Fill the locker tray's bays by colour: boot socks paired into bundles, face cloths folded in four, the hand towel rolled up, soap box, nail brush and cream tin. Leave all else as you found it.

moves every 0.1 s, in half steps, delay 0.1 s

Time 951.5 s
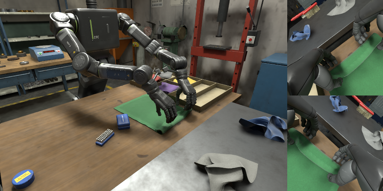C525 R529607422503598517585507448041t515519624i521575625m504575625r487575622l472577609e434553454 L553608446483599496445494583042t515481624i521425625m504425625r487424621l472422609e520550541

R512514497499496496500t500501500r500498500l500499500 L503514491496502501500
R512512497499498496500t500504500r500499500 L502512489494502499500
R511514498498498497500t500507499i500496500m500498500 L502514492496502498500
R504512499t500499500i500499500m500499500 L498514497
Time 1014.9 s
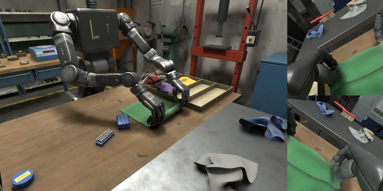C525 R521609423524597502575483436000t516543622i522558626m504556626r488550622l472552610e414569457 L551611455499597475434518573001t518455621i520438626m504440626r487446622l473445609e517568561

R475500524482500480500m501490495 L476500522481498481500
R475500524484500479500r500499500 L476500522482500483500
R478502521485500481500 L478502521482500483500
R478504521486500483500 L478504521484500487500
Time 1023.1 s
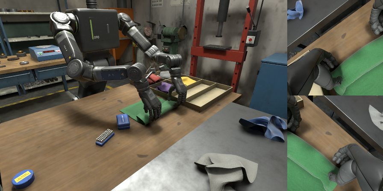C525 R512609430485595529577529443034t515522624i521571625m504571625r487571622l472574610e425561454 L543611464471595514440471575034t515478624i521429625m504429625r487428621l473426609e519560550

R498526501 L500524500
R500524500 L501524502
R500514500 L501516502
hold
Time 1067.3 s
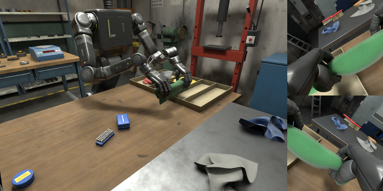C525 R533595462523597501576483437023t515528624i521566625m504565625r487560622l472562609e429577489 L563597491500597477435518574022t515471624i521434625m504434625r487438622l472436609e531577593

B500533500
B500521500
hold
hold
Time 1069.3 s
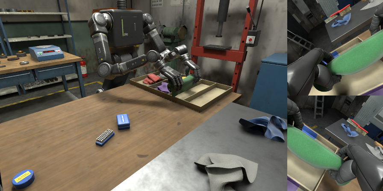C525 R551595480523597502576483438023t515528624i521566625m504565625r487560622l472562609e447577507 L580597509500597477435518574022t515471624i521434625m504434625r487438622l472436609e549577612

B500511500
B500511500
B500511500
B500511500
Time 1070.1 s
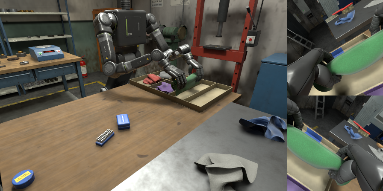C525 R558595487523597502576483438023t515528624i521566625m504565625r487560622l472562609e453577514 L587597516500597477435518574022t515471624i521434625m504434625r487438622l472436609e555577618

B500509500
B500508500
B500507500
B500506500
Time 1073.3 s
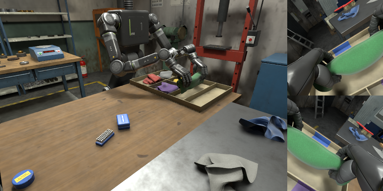C525 R568597499522598502574484435023t515528624i521566625m504565625r487560622l472562609e463576519 L598599526498598478437515576022t515471624i521434625m504434625r487438622l472436609e563576629

R516520518504504502500 L515520519502504503500
R510526512504502502500 L509526511504502502500
R504530507502500503500 L503532505504500502500
R499532503502500503500 L499530498504500502500
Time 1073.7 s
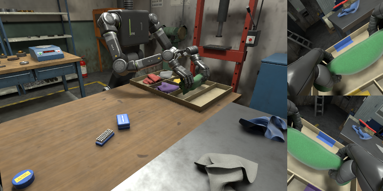C525 R573602503520598503573487433023t515528624i521566625m504565625r487560622l472562609e467575521 L602604530496598480438513578022t515471624i521434625m504434625r487438622l472436609e565575632

R498520501 L496520498
hold
hold
hold
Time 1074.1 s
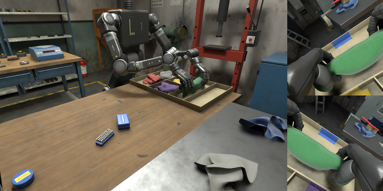C525 R573607503519598504573489433023t515528624i521566625m504565625r487560622l472562609e467576522 L602608530495598482438511578022t515471624i521434625m504434625r487438622l472436609e565576631

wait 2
L496496501
hold
L497496499
hold
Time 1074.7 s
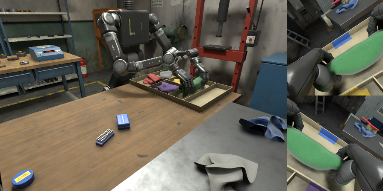C525 R573607503519598504573489433023t515528624i521566625m504565625r487560622l472562609e467576522 L602608530495598482438511578022t515471624i521434625m504434625r487438622l472436609e564576631

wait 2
R497506499501500502500 L498506501
R496514498 L498514501501500502500
R499516498503500501500 L500518500
R500516500503500501500 L502516499501500502500
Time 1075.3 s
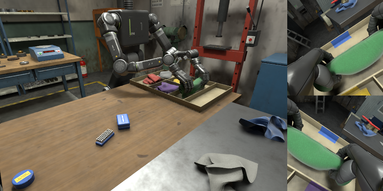C525 R572609503518598505573490432023t515528624i521566625m504565625r487560622l472562609e467576522 L602610530494598482438510578022t515471624i521434625m504434625r487438622l472436609e564576631

R502514499 L500514500503500501500
R501514497501500502500 L500512500503500501500
R502512496502500503500 L502510499504498502500
R502510496 L503510498
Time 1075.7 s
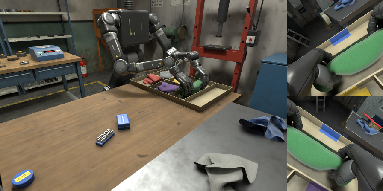C525 R573612502517598506573491432023t515528624i521566625m504565625r487560622l472562609e468576522 L602613530493598484438508578022t515471624i521434625m504434625r487438622l472436609e564576630

R502510496501500502500 L502512496501500502500
R501512497501500502500 L502512496501500502500
R500506500
hold
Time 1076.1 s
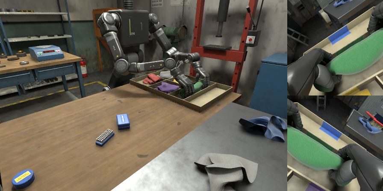C525 R574615502515599508573494432022t515528624i521566625m504565625r487560622l472562609e469575522 L603616529491599485437506578022t515471624i521434625m504434625r487438622l472436609e564576629

hold
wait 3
R498500501503500501500r500501500l500501500 Lt500501500i500499500l500499500
R497500502t500499500i500501500m500502500r500504500l500504500 Lt500502500m500499500r500497500l500497500
R497498502t500495500i500505500m500506500r500509500l500510500 L497498502503500501500t500506500i500495500m500495500r500491500l500491500
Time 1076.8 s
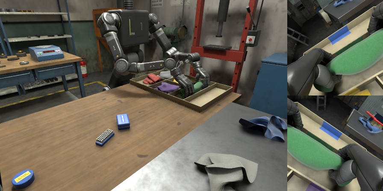C525 R574615502515599508573494432022t515528624i521566625m504565625r487560622l472562609e469575523 L603617529491599486437506578022t515471624i521434625m504434625r487438622l472436609e564576628

Rt500497500i500502500m500504500l500508500 L495496503t500504500i500498500m500497500r500492500l500493500
R497496502t500492500i500506500m500507500r500510500l500510500 Lt500507500i500494500m500494500r500491500l500490500
R497496502501500502500t500497500i500502500m500502500r500504500l500504500 L497496502t500503500i500498500m500498500r500496500l500496500
R497496502t500494500i500506500m500506500r500507500l500507500 L497496502501500502500t500506500i500494500m500494500r500494500l500494500
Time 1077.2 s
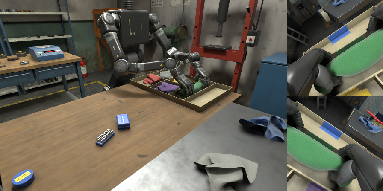C525 R573615502515598509573495432031t515524624i521570625m504570625r487570622l472572609e469576523 L603616530491599487437505578032t515477624i521429625m504430625r487429622l473428609e564575628

R497496502t500499500i500502500m500503500r500502500l500502500 L497496502t500502500i500498500m500498500r500498500l500498500
R497494502t500494500i500506500m500508500r500506500l500506500 L497494502t500506500i500495500m500494500r500494500l500494500
R497492502t500498500i500502500m500505501r500502500l500501500 L497492502t500502500i500498500m500498500r500498500l500498500
R498488501t500494500i500506500m500509501r500506500l500506500 L497490502t500506500i500495500m500494500r500494500l500495500
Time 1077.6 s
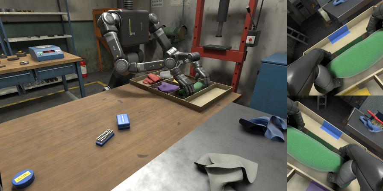C525 R573615503514599509573496432040t515519624i521574625m504574625r487575622l472577609e469576523 L602616530490599487437504578041t515481624i521425625m504425625r487425622l473423609e564575628

R498488501t500498500i500502500m500506501r500502500l500502500 L498488501t500502500i500498500m500498500r500498500l500498500
R498488501t500494500i500506500m500509500r500506500l500506500 L498488501t500506500i500495500m500495500r500495500l500495500
R497488499t500498500i500502500m500506500r500502500l500501500 L498488501t500502500i500498500m500498500r500498500l500498500
R497488499t500494500i500505500m501510499r500505500l501505500 L497488502t500506500i500494500m500495500r500495500l500498500
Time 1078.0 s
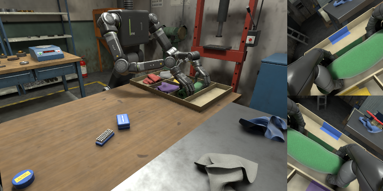C525 R573613503514599509573496432051t515514624i521580625m504581626r487581622l472583609e469575522 L602614530490599487437504578051t515486624i521420625m504420625r487420622l473417609e564575629

R497486499t500498500i500502500m500507500r500502500l501501500 L497486502t500502500i500498500m500498500r500498500l500499500
R497484499t500494500i500506500m500511499r500506500l500505499 L498486501t500506500i500494500m500494500r500494500l500494500
R497484499t500498500i500502500m500506500r500502500l500502500 L498484501t500502500i500498500m500498500r500498499l500497500
R498484501t500494500i500506500r500506500l500506499 L498482501t500506500i500494500m500494500r500494499l500495499
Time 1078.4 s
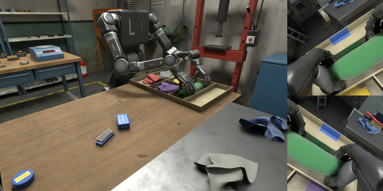C525 R573610503514599509573496432063t515509624i521585625m504590625r487585622l473587609e469575522 L602612530490599487437504578060t515491624i521416625m504416625r487415622l473413609e565575629

R498482501t500496500i500503500m500498500r500503500l501501500 L498480501t501502500i500498500m500498500r500498500l500498500
R498480501t500493500i500506500m500501500r501506500l500505498 L498480501t501507500i500494500m500493500r500493500l500495498
R497476499t500497500i500503500m499500500r501503500l500503499 L498478501t500502500i500498500m500498500r501498500l500498499
R498472501t500496500i500504500m500503500r500504500l499505498 L498472501t500505500i500495500m500495500r501495500l500495498
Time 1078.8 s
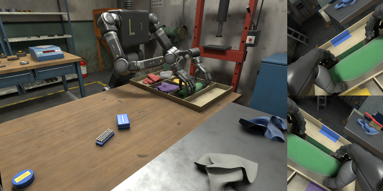C525 R573608503514599509573496432071t515504625i521589625m504592625r487590622l473590609e469575521 L602609530490599487437504578069t515495624i521411625m504411625r487411622l472409608e566574629

R498468501t500497500i500503500r500503500e506490487 L498468501i500498500m500498500r500498500l499495498
R498462501t500497500l500503499e506488484 L498464501t500504500i500496500m500497500r500497500l499494498
R500460500t500497500i500502500m500502500r500503500l500503499e506484477 L498460501m501498500r500498500
R498460501i500502500l500503499e509484480 L497460499t500502500m501497500r500497500
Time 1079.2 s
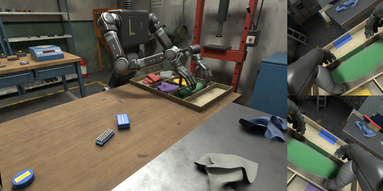C525 R573602503514599509573496432080t515499625i521594625m504594625r488595622l472594607e470573519 L602604531490599487437504578079t515500624i521407626m503406625r488406622l473406607e567573628

R498462501 L497462499r500498500l500498499
R498474501 L499474498m500499500
hold
L498498501
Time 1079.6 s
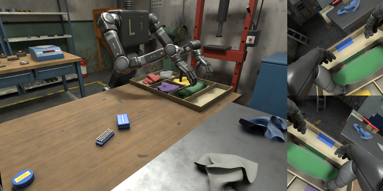C525 R573595503514599509573496432084t515497624i521596625m504596625r488597622l472597606e471571516 L602596530490599487437504578084t515502624i521404626m504404625r488403622l472403606e569572627

hold
hold
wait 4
R469496477498490501500 L506492513t500497500i499501500m500501500r500502500l500502501
R440494456497482502500 L514486525501500497500t500492501i499504500m500503500r500504500l500504502
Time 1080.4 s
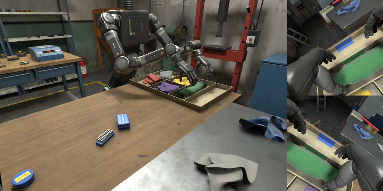C525 R573594503514599509573496432084t515497624i521596625m504596625r488597622l472597606e472571516 L602596530490599487437504578084t515503624i521404626m504404625r488403622l472402606e569572627

R425492444497478502500 L517484530t500498500i500501500m500501500l500501501
R427490447498478501500i500499500 L514486529501500497500t500492500i500504500m500503500r500504500l500504502
R427492447498478501500t500501500 L515488531501500497500t500500499i500501500r500502500l500502501
R430494448498478501500 L518488531499498496500t500497500i500502500r500504500l500504501
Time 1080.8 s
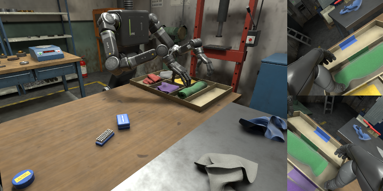C525 R558593492511599509583496445084t515497625i521596625m504596625r488597622l472597606e458570508 L606593537492599487437505578074t515496625i521408626m504406625r488408622l473406608e571571632

R432492447497478502500 L520486530t500488500i500508500m500506500
R433490445497478502500 L518486531501500497500t500497500i500504500m500505500r500504500l500503501
R431490445496478501500 L518486531501500497500i500503500m500505500
R429492446498478501500r500499500 L518486531501498497500t500499500i500501500r500504500l500504501
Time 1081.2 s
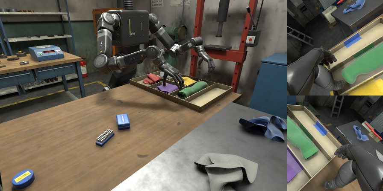C525 R544592480508599508591495459082t515498625i521595625m504596625r488597622l472597606e444565501 L610591543494599487437506577062t515489625i521414626m504412625r488412622l473410609e573570637

R429494446498478501500 L517484530501498497500t500501500m500502500r500502500
R431494445497478502500 L516486528501500497500t500497500m500501500r500502500l500502500
R431494445497478502500 L509492518t500492500i500504500m500503500
R432490447497480502500 L504496509t500499500i500501500m500501500
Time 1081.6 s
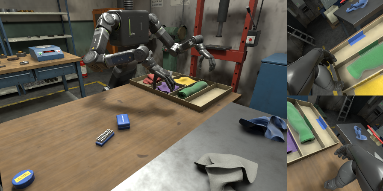C525 R529591468506600507597496475082t515498625i521595625m504596625r488596622l472597606e431559496 L614588549497599488437507577061t515489625i521415626m504414625r488414622l473414609e574569642

R430492448497480502500 Lt500503500m500501500
R429494446497478502500 L498498501
R433498448497480499500
R436500449497482499500
